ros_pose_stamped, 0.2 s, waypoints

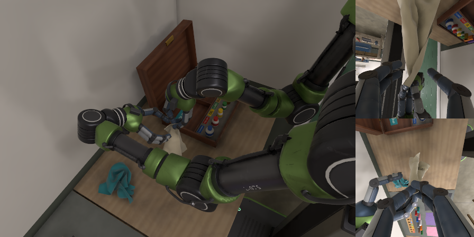R 445 55 364, 13 9 -99, -99 3 -12, 0, tips 0 -6 147, 12 1 146, -12 5 148. L 477 71 326, -77 -41 -49, 47 -88 0, 51, tips 0 35 145, 12 -34 146, -12 -34 147. Base. Camera 190 446 983, 33 -52 -79, -87 -50 -3
right_pose: {position: {x: 0.4455, y: 0.0554, z: 0.3641}, orientation: {x: -0.696, y: 0.714, z: -0.012, w: 0.077}}
right_gripper: {position: 0.0000}
right_thumb: {thumb_x: 0.0000, thumb_y: -0.0064, thumb_z: 0.1466}
right_index: {index_x: 0.0115, index_y: 0.0010, index_z: 0.1463}
right_middle: {middle_x: -0.0115, middle_y: 0.0046, middle_z: 0.1485}
left_pose: {position: {x: 0.4772, y: 0.0707, z: 0.3260}, orientation: {x: 0.836, y: 0.210, z: -0.491, w: 0.124}}
left_gripper: {position: 0.0513}
left_thumb: {thumb_x: 0.0000, thumb_y: 0.0345, thumb_z: 0.1455}
left_index: {index_x: 0.0115, index_y: -0.0338, index_z: 0.1465}
left_middle: {middle_x: -0.0115, middle_y: -0.0341, middle_z: 0.1465}
base: {forward: 0.0000, left: 0.0000, turn_left: 0.000}

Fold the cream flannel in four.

right_pose: {position: {x: 0.4455, y: 0.0554, z: 0.3642}, orientation: {x: -0.696, y: 0.714, z: -0.012, w: 0.077}}
right_gripper: {position: 0.0001}
right_thumb: {thumb_x: 0.0000, thumb_y: 0.0036, thumb_z: 0.1422}
right_index: {index_x: 0.0115, index_y: -0.0040, index_z: 0.1444}
right_middle: {middle_x: -0.0115, middle_y: -0.0054, middle_z: 0.1439}
left_pose: {position: {x: 0.4687, y: 0.0675, z: 0.3287}, orientation: {x: 0.830, y: 0.220, z: -0.496, w: 0.128}}
left_gripper: {position: 0.0467}
left_thumb: {thumb_x: 0.0000, thumb_y: 0.0303, thumb_z: 0.1450}
left_index: {index_x: 0.0115, index_y: -0.0313, index_z: 0.1460}
left_middle: {middle_x: -0.0115, middle_y: -0.0316, middle_z: 0.1460}
base: {forward: 0.0000, left: -0.0001, turn_left: 0.000}
